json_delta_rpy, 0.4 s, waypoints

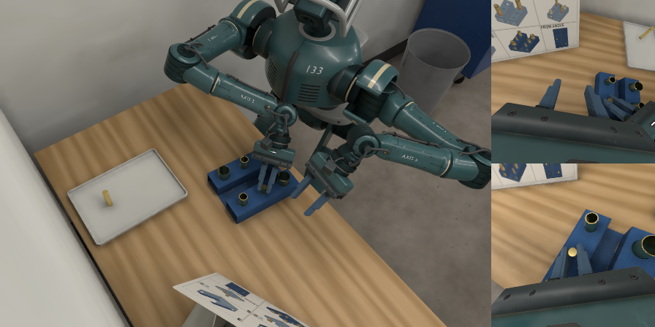R 390 114 65, 64 23 -74, 35 -94 1, 15. L 427 247 173, 64 -23 -74, -34 -94 0, 46. Base. Camera 959 443 1099, -47 -33 -82, -62 78 4

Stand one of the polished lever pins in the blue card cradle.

{"right": {"position": {"x": -0.2, "y": 0.0, "z": 0.0}, "rotation": {"roll": 0.0, "pitch": -0.2, "yaw": 0.0}, "grip": 0.27}, "left": {"position": {"x": 0.1, "y": 0.2, "z": -0.2}, "rotation": {"roll": 0.0, "pitch": 0.1, "yaw": 0.0}}, "base": {"forward": 0.0, "left": -0.2, "turn_left": 0.0}}
